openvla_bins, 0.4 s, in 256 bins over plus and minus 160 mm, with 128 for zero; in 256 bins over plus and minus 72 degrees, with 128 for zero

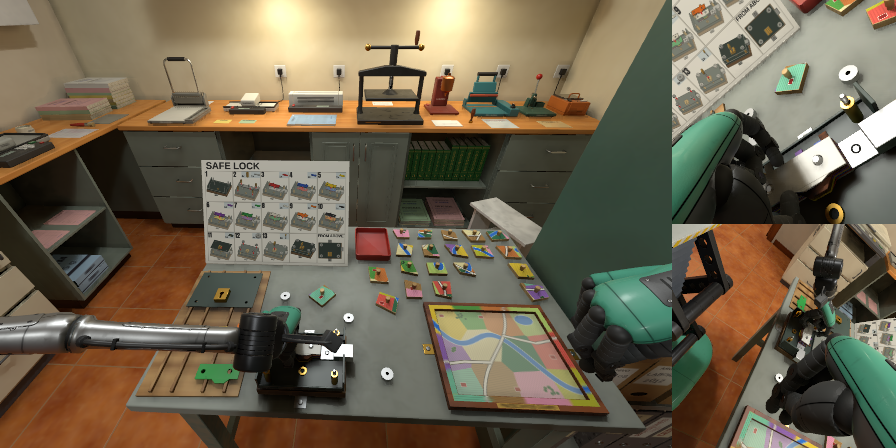R 290 158 311, 1 80 60, -100 -4 7, 0, tips 15 59 118, 22 44 122, 5 40 120, -10 42 57, -21 42 51. L -88 252 578, 0 80 60, -4 59 -80, 14, tips 18 -26 107, 18 -66 108, 6 -45 64, -10 -42 57, -22 -41 52. Base. Head 6 34. Camera 1396, -1 -80 -60

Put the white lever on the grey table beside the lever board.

128 128 128 128 128 128 0 128 128 128 128 128 128 128 128 128 128 128 128 128 128 128 128 132 131 128 128 128 0 128 128 128 128 128 128 128 128 128 128 128 128 128 128 128 128 128 128 128 128
